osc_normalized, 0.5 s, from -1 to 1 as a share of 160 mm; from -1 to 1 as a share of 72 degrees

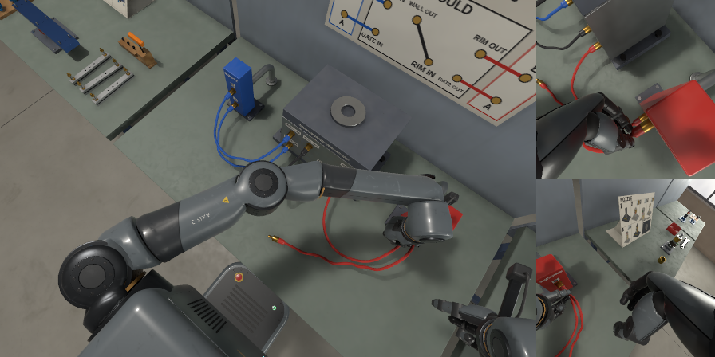R 413 -300 323, 4 35 -93, 22 -92 -34, 30, tips 17 23 123, 26 70 124, 6 70 124, -13 40 67. L 564 -246 141, 10 -70 -70, -2 -71 71, 3, tips 15 -36 125, 24 -57 125, 6 -54 127, -13 -41 63. Base. Camera 249 6 871, 27 21 -94, 62 -78 0

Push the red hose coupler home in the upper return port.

[-0.005, -0.006, 0.001, 0.000, 0.000, 0.000, 0.37, 0.000, 0.000, 0.000, 0.000, 0.000, 0.000, 0.000, 0.000, 0.000, 0.000, 0.000, 0.000, -0.024, -0.006, -0.001, 0.000, 0.000, 0.000, 1.00, 0.000, 0.000, 0.000, 0.000, 0.000, 0.000, 0.000, 0.000, 0.000, 0.000, 0.000, 0.000, 0.000, 0.000, 0.000]
